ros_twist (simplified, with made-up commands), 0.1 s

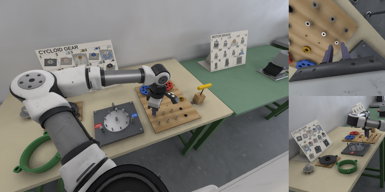R 567 -203 54, -1 1 -100, -76 65 1, 25. Base. Camera 246 -28 535, 66 -24 -72, -34 -94 0

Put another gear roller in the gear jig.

twist: {linear: {x: 0.001, y: -0.003, z: -0.009}, angular: {x: 0.00, y: 0.00, z: 0.00}}
gripper: {position: 0.029}
cmd_vel: {linear: {x: 0.000, y: 0.000}, angular: {z: 0.00}}
